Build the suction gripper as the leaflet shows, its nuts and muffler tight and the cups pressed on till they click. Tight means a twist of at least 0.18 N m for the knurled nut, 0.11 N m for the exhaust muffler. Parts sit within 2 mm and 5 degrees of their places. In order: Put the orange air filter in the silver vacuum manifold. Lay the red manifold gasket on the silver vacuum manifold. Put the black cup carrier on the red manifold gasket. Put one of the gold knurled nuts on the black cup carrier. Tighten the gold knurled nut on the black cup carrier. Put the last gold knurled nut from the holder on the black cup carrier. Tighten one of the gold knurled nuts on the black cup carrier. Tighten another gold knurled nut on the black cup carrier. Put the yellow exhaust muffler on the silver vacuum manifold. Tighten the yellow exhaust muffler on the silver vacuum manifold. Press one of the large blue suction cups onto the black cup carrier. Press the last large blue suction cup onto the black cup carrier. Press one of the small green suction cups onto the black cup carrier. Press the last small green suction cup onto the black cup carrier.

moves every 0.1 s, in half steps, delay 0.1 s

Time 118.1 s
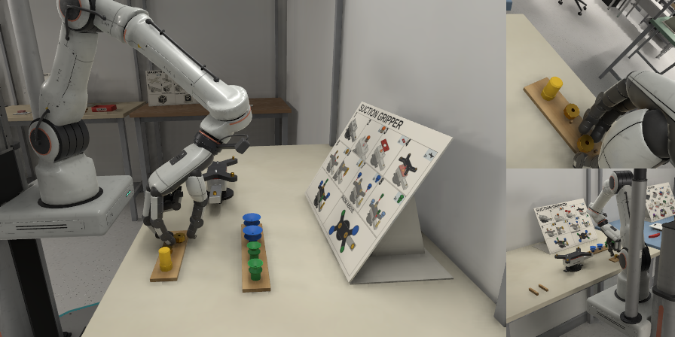C519 R456594420501600500408501461025t522543676i534589678m509589678r486557594l470556585e403474470

Ri500496500m500496500
Rt499503500i500496500m500495500
Rt499500500i500495500m500499500
Rt500501500i500499500
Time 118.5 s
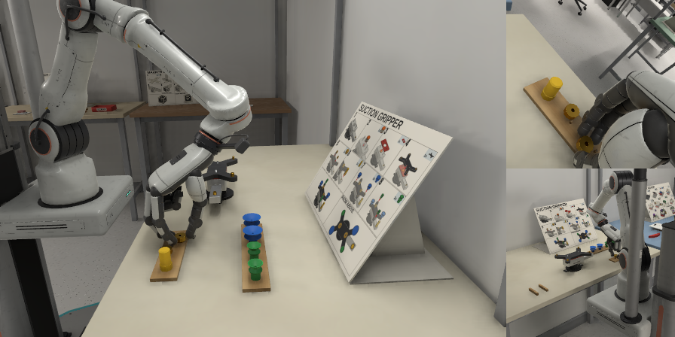C519 R456594420501600500408501461019t522545676i534585678m509584678r486557594l470556585e403474470

Rt501508498i499498499m500497498r500501497l501500498
Rt502515496i499496498m500494497r500500496l501501496
Rt502516496i499494498m500493497r500500496
Rt501515496i499492498m500492497r500500496l501501496
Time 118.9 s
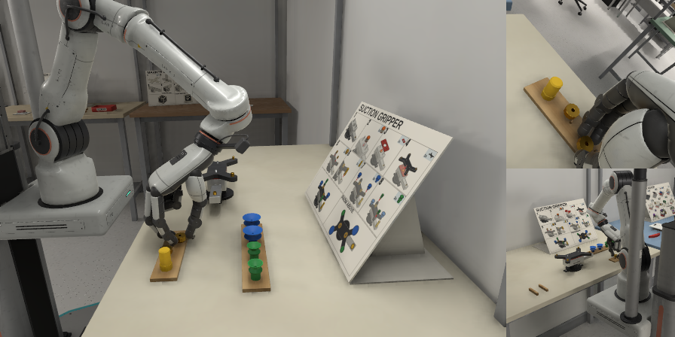C519 R456594420501600500408501461017t522547676i534585678m509584677r486557591l470556582e403474470

Rr500500496l501501497
Rr500500496l501501497
Rr499501496l500501497
hold
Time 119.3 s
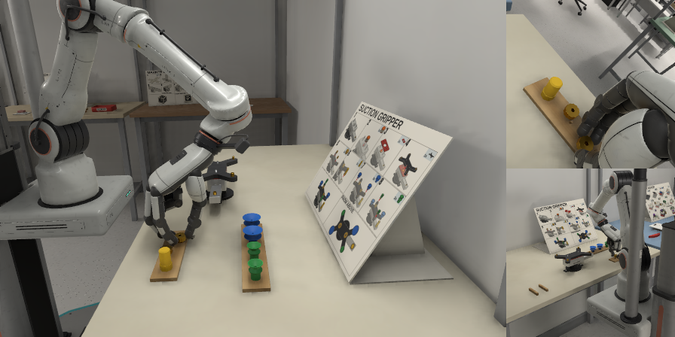C519 R456594420501600500408501461016t522547676i534584678m509584678r486557586l470557578e403474470

R500496500r499501496l500501497
R497490499
R497482499r500501497l500501497
R498476504500496500500
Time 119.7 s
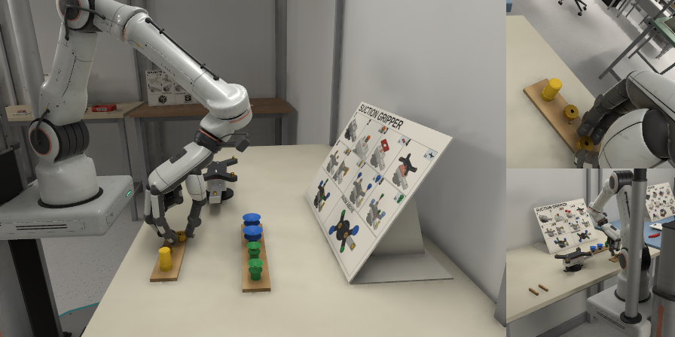C519 R456592420501600500408501461016t522547676i534584678m509584678r486558582l469559574e402474470

R504466527500480500500r500502498l500501498
R506456551500460500500
R510452571500442500500
R512454584500434500500t501514496r499502499
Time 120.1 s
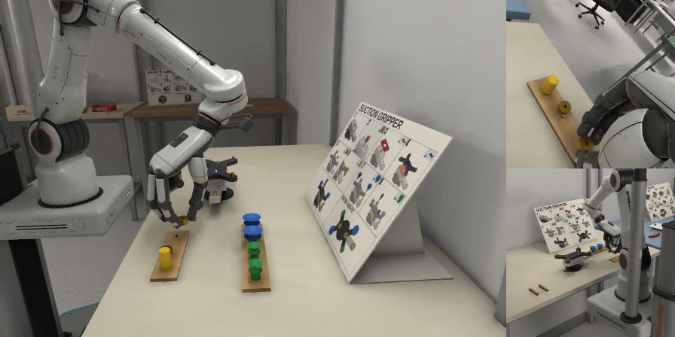C519 R458584427501600500419501442016t522547676i534584678m509584678r486560580l469560572e396471475

R513458589500430500500
R511458590500428500500
R510462588501430502500
R511462587503430501500
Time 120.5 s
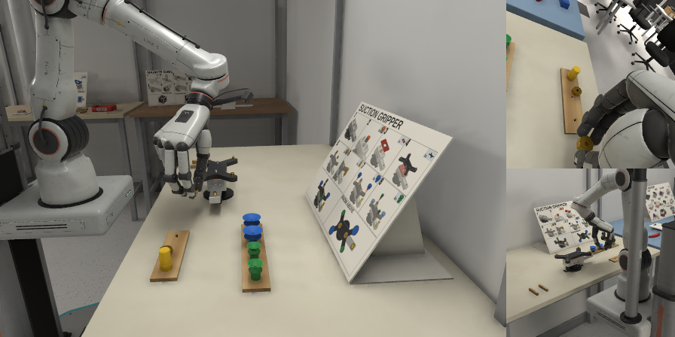C519 R461575447500600500460500408016t522547676i534584678m509584678r485561579l469560572e379465484

R513470586503430501500
R511476587502430499500
R513484586503432498500
R514488587504430499500
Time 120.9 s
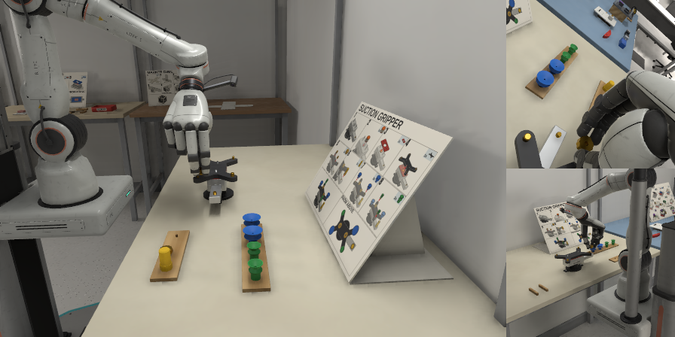C519 R464569467499600499513499401016t522547676i534584678m509584678r485561579l469560572e362464485

R514492587504428499500
R514494587504428499500
R513496586504430499500
R514496583504432499500
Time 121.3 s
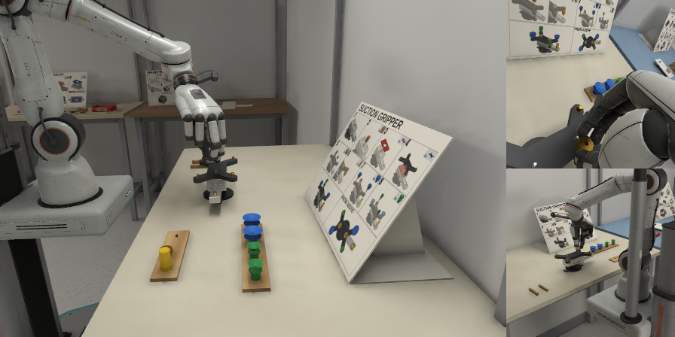C519 R467568486498600499563500422016t522547676i534584678m509584677r485561579l469560572e352465481

R513496571503442498500
R509496552503456498500
R504498527506476498500
R502498506
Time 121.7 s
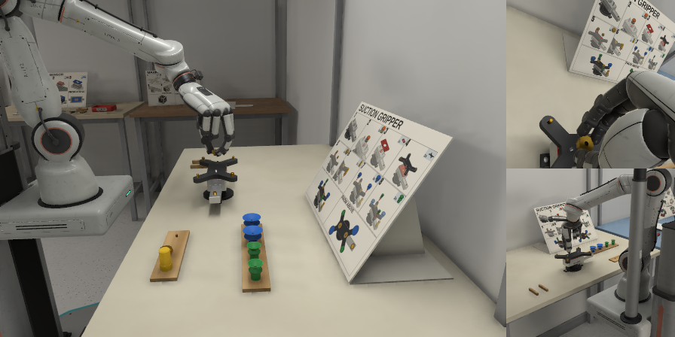C519 R469568501499600498588500453016t522547676i534584678m509584677r485561579l469560572e347466479

hold
hold
hold
hold
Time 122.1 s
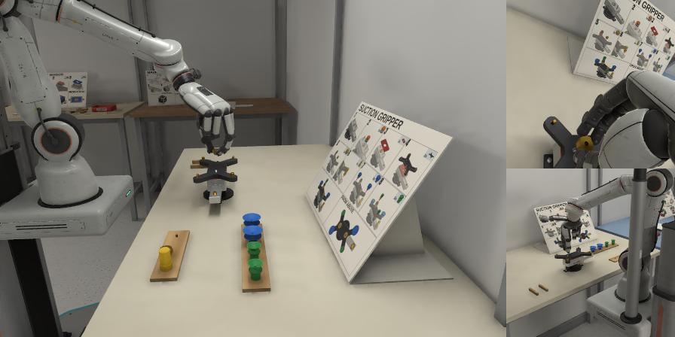C519 R469568501499600500589501454016t522547676i534584678m509584677r485561579l469560572e346466479

hold
R502500496
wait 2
R500498500
hold
R500508500
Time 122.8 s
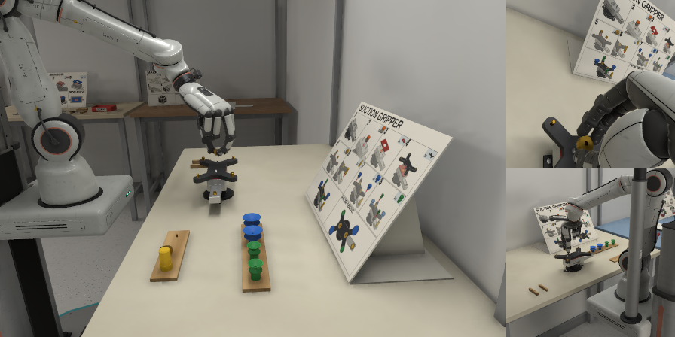C519 R469568501499600500589501454016t522547676i534584678m509584677r485561579l469560572e346466479

R498526501t502514496i498492497m499493498
R497532499500504500500
R497522499500512500500
R500510500500532500500
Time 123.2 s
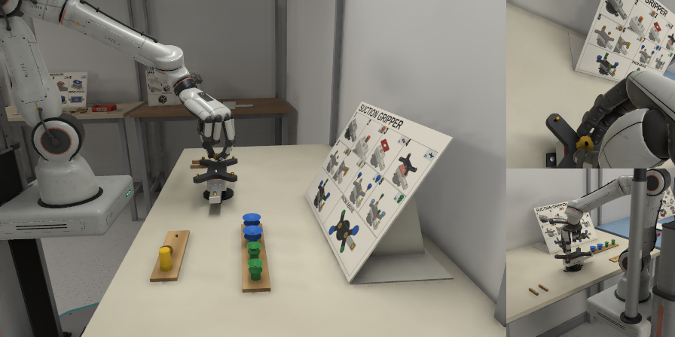C519 R469572501499600500588501453016t522547676i534584678m509584678r485561579l469560572e348465480

R500504500500558500500
R500500500498582501500
R500500500498598501500
R500502500499606503500
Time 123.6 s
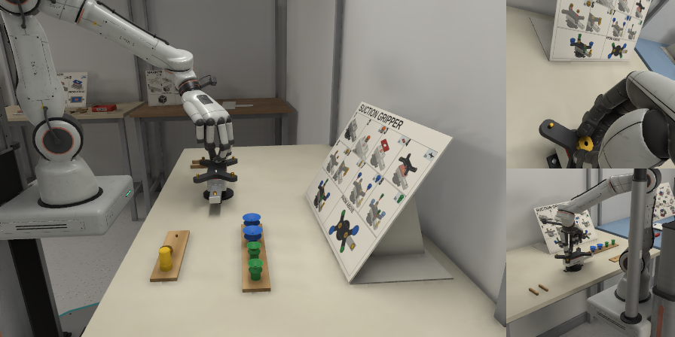C519 R469573501500600501562501421016t523547676i534584678m508583678r485561579l469560572e360464483

R500502500499610503500
R500502500499610503500
R500502500502612503500
R500502500502610503500
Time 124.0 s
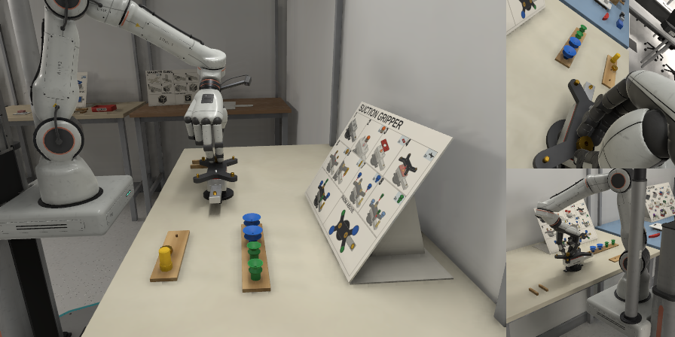C519 R469573501501600500484501401016t522547676i534584678m508583678r485561579l469560572e383467494

R499502498502612503500
R499502498501612502500
R499500498503612501500
R499500498503610501500
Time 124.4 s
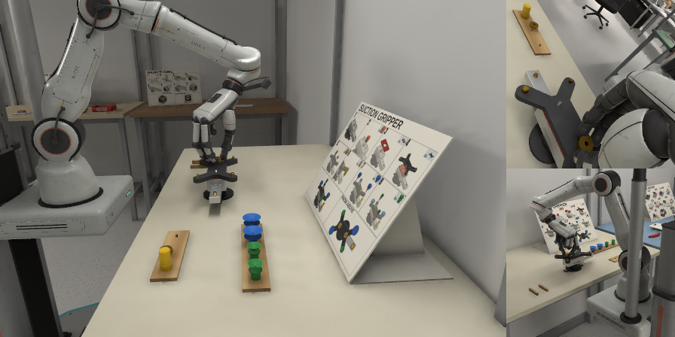C519 R469574501501600499415501447016t522547676i534584678m508583678r485561579l469560572e401473496

R499500498504608499500
R499500498504594499500
R498500497504572499500t500515496m500495498
R499500498504546499500
